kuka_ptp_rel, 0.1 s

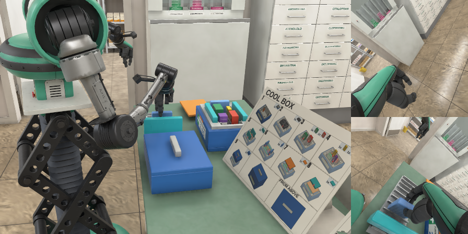R joints 14 14 -38 110 38 -77 -28, 358 37 105, 0 0 -100, 30 95 0, 14, tips 15 32 124, 24 61 126, 7 61 125, -10 41 58, -21 40 53. L joints -2 24 34 111 11 -85 20, 381 545 172, 0 0 -100, -70 -71 0, 11, tips 16 -28 124, 15 -66 126, 6 -43 74, -10 -40 66, -21 -40 60. Torso joints 366. Base. Camera -86 -1085 630, 38 83 -41, 91 -41 1

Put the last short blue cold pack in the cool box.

R: PTP_REL {A1 0.73, A2 -0.13, A3 0.22, A4 1.19, A5 0.26, A6 -1.60, A7 0.94}
R: GRIP(0.5)
R: SET_index({index_x 0.1, index_y -0.8, index_z -0.9})
R: SET_ring({ring_x 0.1, ring_y 0.7, ring_z -1.4})
R: SET_little({little_x -0.4, little_y 1.0, little_z -0.7})
L: GRIP(10.9)
